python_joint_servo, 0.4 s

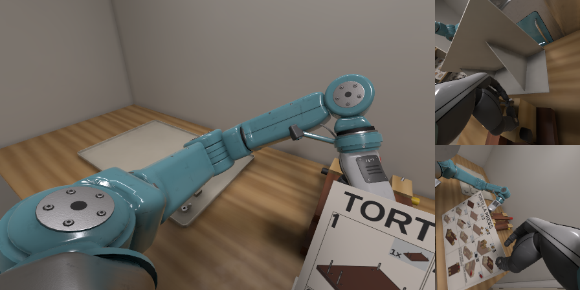R joints 135 47 -61 91 121 -102 3, 419 -200 383, 0 0 -100, 50 87 0, 17, tips 15 24 124, 15 69 125, 7 44 74. L joints 81 40 -44 100 109 -99 -54, 471 158 104, 5 -5 -100, 41 91 -2, 9, tips 18 -29 107, 18 -62 108, 7 -45 63. Torso joints 193. Base. Head 60 31. Camera 164 78 408, 43 74 -52, 87 -50 0
right.servo_j([2.365, 0.823, -1.061, 1.583, 2.104, -1.773, 0.060])
right.gripper.move(0.017)
right.move_thumb(0.015, 0.024, 0.124)
right.move_index(0.015, 0.069, 0.125)
right.move_middle(0.007, 0.044, 0.074)
left.servo_j([1.414, 0.692, -0.773, 1.739, 1.897, -1.730, -0.948])
left.gripper.move(0.009)
left.move_thumb(0.018, -0.029, 0.107)
left.move_index(0.018, -0.062, 0.108)
left.move_middle(0.007, -0.045, 0.063)
torso.move(0.193)
base.move(0.000, 0.000, 0.000)
head.move(1.048, 0.545)

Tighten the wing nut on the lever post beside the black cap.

right.move_index(0.015, 0.070, 0.125)
left.servo_j([1.421, 0.690, -0.771, 1.736, 1.902, -1.734, -0.944])
left.gripper.move(0.015)
left.move_thumb(0.017, -0.025, 0.107)
left.move_index(0.017, -0.069, 0.108)
left.move_middle(0.007, -0.043, 0.073)
